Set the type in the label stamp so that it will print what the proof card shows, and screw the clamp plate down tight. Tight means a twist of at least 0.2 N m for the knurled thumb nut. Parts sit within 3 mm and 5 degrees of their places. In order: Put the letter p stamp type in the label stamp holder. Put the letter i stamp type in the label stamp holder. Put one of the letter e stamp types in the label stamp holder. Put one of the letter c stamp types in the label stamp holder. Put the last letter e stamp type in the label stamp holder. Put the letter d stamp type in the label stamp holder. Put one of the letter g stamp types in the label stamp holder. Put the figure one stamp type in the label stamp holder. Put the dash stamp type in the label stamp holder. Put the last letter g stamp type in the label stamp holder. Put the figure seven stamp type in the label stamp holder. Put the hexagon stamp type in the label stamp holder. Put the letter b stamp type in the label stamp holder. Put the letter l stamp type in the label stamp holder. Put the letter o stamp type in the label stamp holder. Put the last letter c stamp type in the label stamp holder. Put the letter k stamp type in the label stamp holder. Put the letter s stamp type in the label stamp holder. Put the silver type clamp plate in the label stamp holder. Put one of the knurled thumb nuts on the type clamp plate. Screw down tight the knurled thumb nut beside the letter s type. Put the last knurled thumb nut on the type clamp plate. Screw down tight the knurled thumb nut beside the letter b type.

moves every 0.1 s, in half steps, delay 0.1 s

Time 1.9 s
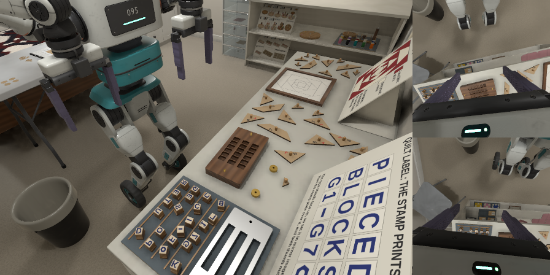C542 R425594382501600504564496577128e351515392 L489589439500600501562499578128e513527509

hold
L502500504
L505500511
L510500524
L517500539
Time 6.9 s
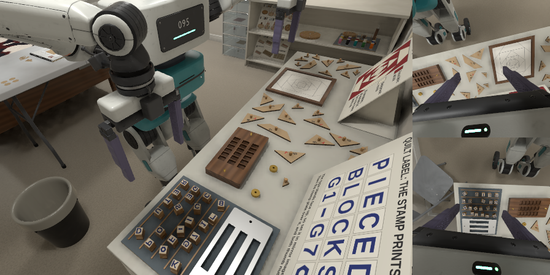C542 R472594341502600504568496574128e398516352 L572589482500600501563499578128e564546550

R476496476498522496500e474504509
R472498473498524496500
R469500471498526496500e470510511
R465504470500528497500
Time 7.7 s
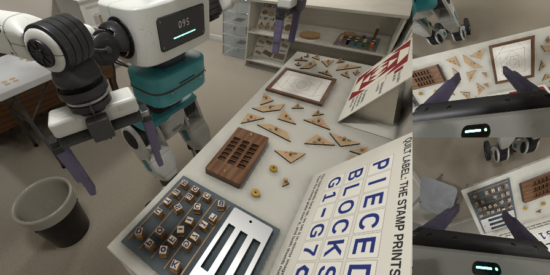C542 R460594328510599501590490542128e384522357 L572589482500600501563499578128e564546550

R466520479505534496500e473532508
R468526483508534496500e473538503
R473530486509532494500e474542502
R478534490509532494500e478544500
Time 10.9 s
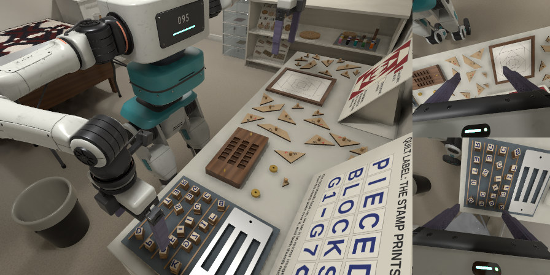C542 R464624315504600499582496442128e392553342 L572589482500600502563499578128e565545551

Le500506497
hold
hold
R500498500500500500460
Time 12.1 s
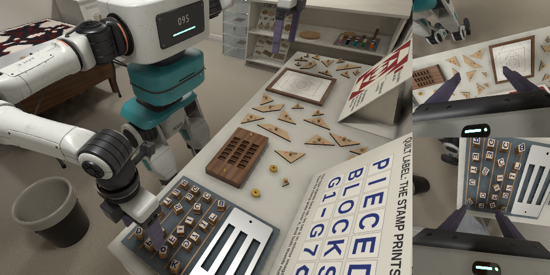C542 R464632315504600499581496442088e393556342 L572589482500600501563499578128e565546550

R500534500500500500460
R500528500500500500477
R500520500
R501510498
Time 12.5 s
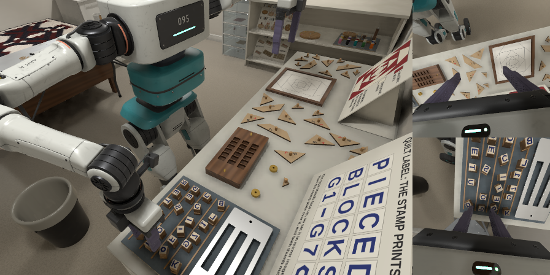C542 R464640315504600500581497442048e394557341 L572589482500600501563499578128e565546550

R500504500
hold
hold
R500500500
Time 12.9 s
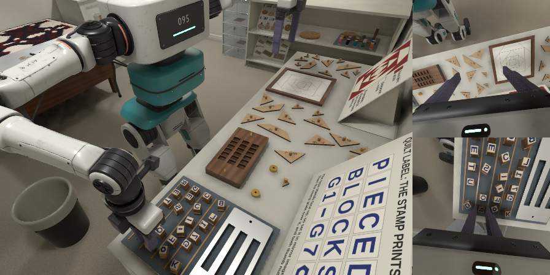C542 R464642315504600499581496442025e394558341 L572589482500600501563499578128e565546550

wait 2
R500506500
R500512500
R502518501
R502520501
R500518500
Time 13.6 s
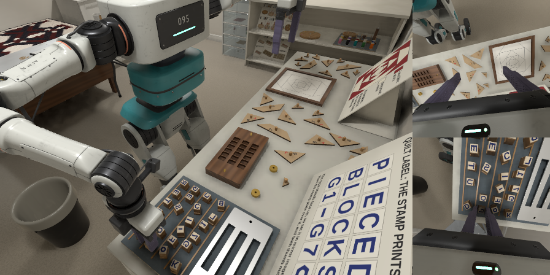C542 R464644315504600499581496442025e394558341 L572589482500600501563499578128e565546550

R500514500
hold
hold
R498500499498500499487
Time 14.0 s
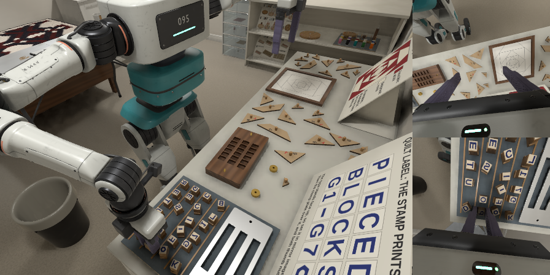C542 R464647315504600500581496442025e395559341 L572589482500600501563499578128e565546550

hold
R500500500
hold
hold
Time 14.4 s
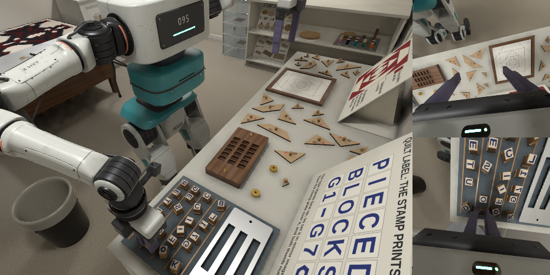C542 R464647315505600499581496442018e394559341 L572589482500600501563499578128e565546550

hold
R500486500
R500470500
R500454500
R503446502
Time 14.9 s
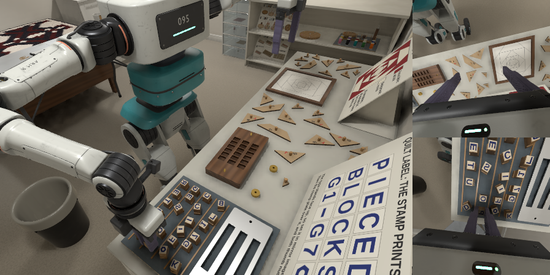C542 R464644315505600499581495442018e394558341 L572589482500600501563499578128e565546550

R505452506
R510466510
R519482518
R529496528
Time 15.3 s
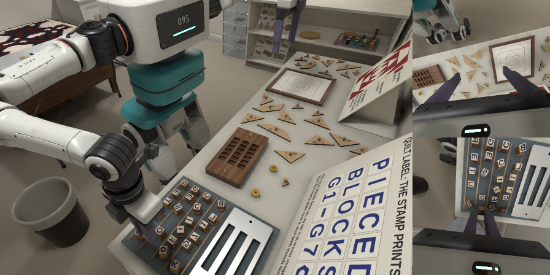C542 R465634316505600499581495442018e393557342 L572589482500600501563499578128e565546550

R536502535502498501500
R545502541e534496487
R553502549
R559502556
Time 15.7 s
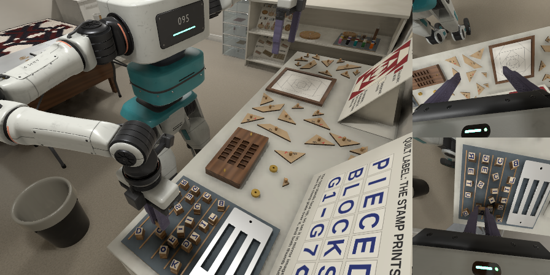C542 R473633323504600499582496442018e399557339 L572589482500600502563499578128e565545551

R562500561500498500500
R567500561e561500486
R566500563501498498500 Le502508497
R566500566e567500491
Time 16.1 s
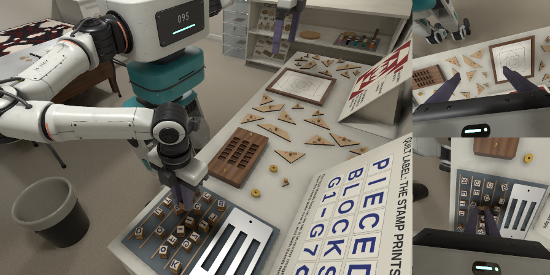C542 R487633336504600499582497443018e412557336 L572589482500600502563498578128e564544551

R565500567
R567496564498498499500
R566500563
R567498561501498498500e580500507
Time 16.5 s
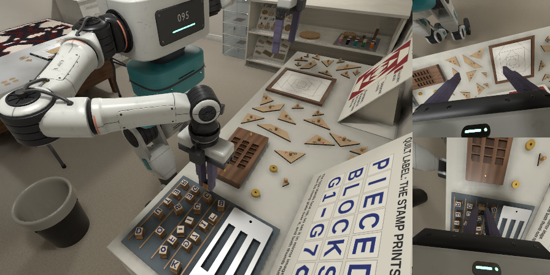C542 R502633351504600499583496444018e428558335 L572589482501600501563499578128e565545551

R562500561
R558500557
R552498551
R547500545
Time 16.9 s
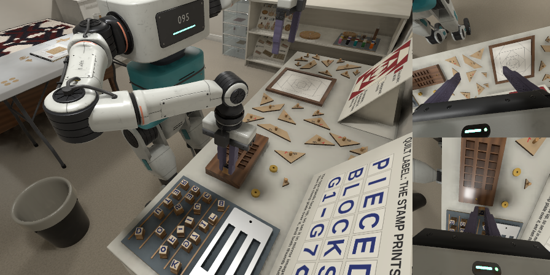C542 R516633365504600499583496445018e446558337 L572589482500600501563499578128e565546550

R540500537
R533502530500498500500
R522506520
R512510514
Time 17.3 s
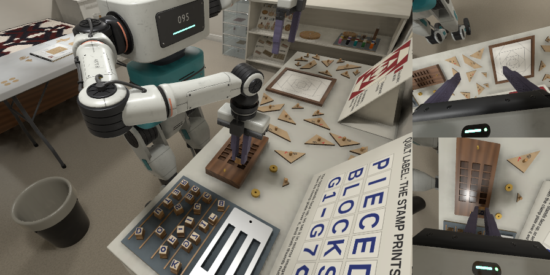C542 R525633373504600499584496445018e457559341 L572589482501600501563499578128e565546550

R505516506
R502522501
R500526500
R502524501
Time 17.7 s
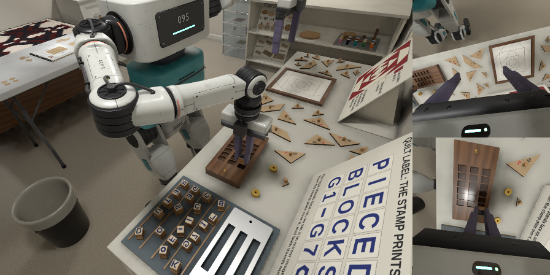C542 R527637375504600499584496445018e459561342 L572589482500600501563499578128e565546550

R502518501
R499512502
R499506502
hold
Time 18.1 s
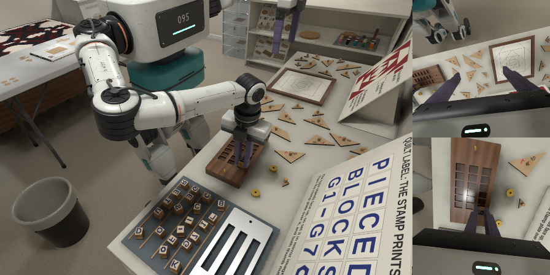C542 R527641375504600499584496445018e459563342 L572589482500600501563499578128e565546550

hold
R500502500
hold
R499502502
R499502502
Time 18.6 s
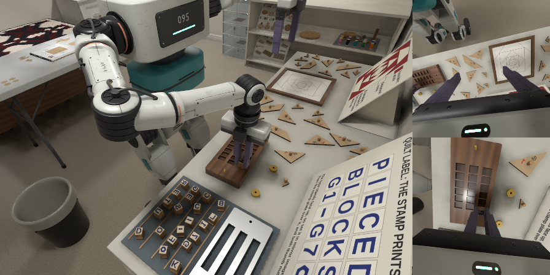C542 R527641375504600499584496445018e459563342 L572589482500600501563499578128e565546550

hold
R500502500
hold
hold
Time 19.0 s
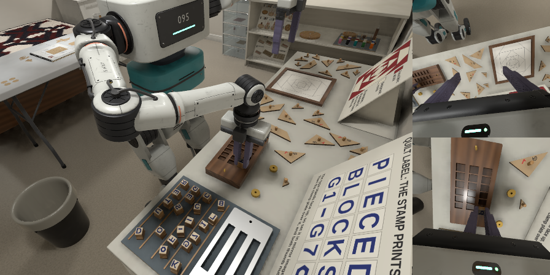C542 R527642376504600499584496445018e459564342 L572589482500600501563499578128e565546550

hold
R502500501
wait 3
R499502502
R499504502
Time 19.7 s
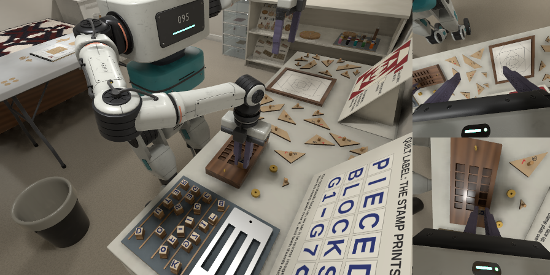C542 R527642376504600499584496445018e459564343 L572589482500600501563499578128e565546550

R498506499
R498508499
R500510500
hold
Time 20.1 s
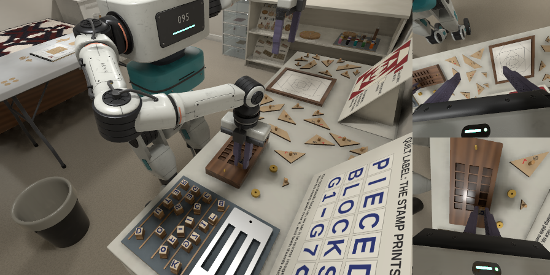C542 R527643376504600499584496445018e459564343 L572589482500600501563499578128e565546550

R500502500
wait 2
R500500500500500500515
R500500500500500500506
hold
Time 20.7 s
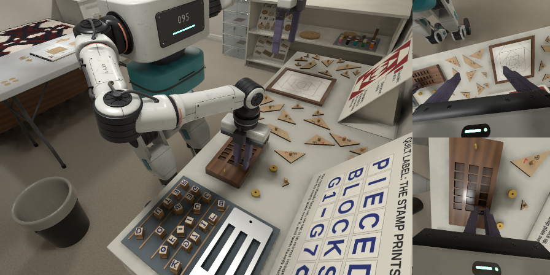C542 R527644376504600499584496445018e459565343 L572589482500600501563499578128e565546550

hold
hold
hold
hold
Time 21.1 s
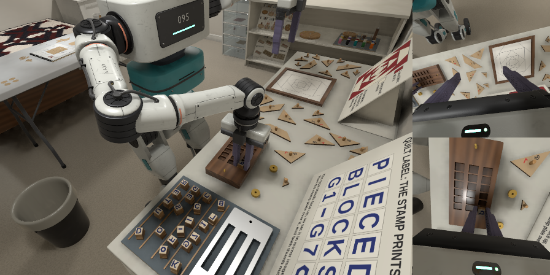C542 R527644376504600499584496445024e459565343 L572589482500600501563499578128e565546550

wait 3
R500492500
R500482500
R500470500
R500466500
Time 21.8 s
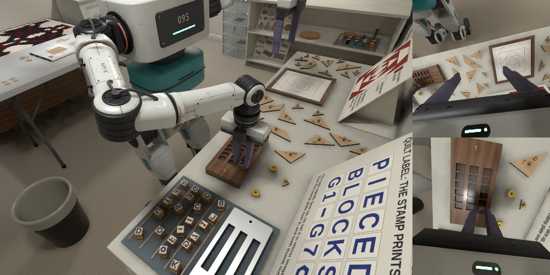C542 R527641376504600499584496446024e459564343 L572589482500600501563499578128e565546550

R493470493
R485478482
R476488468500496500500
R465496456500494500500
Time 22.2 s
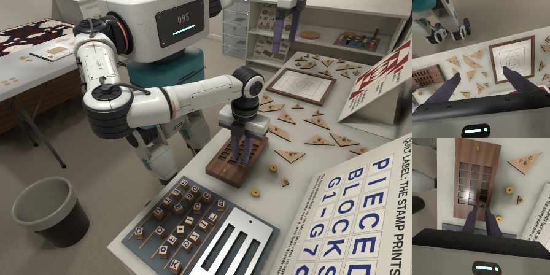C542 R525635373505600499584496446024e457561341 L572589482500600501563499578128e565546550

R454500444500494500500
R445500435500494500500
R440500429500494500500
R438500425500492500500
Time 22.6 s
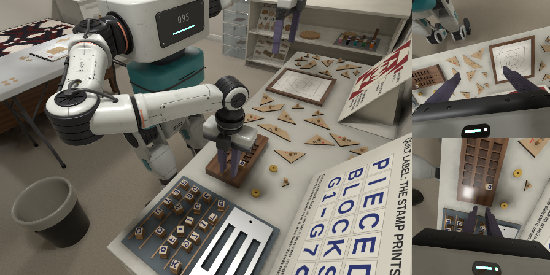C542 R514635360505600500586495450024e443560337 L572589482500600501563499578128e565546551

R436500424499492502500
R435500425500492503500
R437500429500492503500
R444500434500494500500
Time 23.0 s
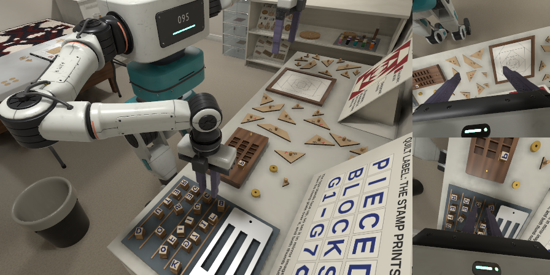C542 R499635343505600500590496456024e426559335 L572589482500600501563499578128e565546551

R452500442500494500500
R462502454499496502500e465490505
R472506466499498502500 Le501500498
R482510477497498500500e486498502
